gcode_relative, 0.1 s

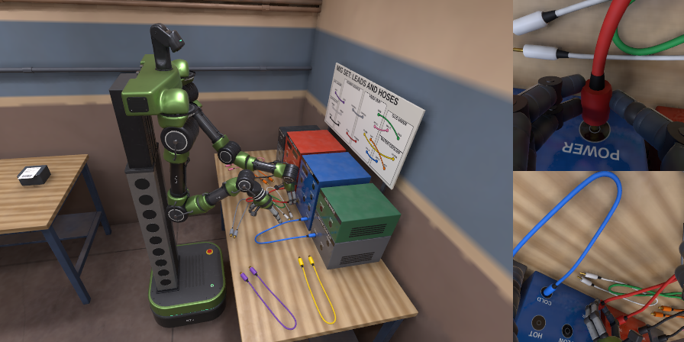R 421 -275 182, 20 24 -95, -76 65 0, 126, tips 0 -75 146, 12 74 146, -12 74 147. L 631 -57 57, 18 -12 -98, 4 99 -11, 18, tips 0 16 145, 12 -19 147, -12 -19 147. Base. Camera 158 -1172 1061, 19 80 -56, 98 -20 4

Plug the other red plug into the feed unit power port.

T1 G91 G1 X0.0 Y0.0 Z0.0 A0.0 B0.0 C0.0 S125.6
T2 G91 G1 X0.8 Y0.1 Z-0.2 A0.0 B0.0 C0.0 S3.4
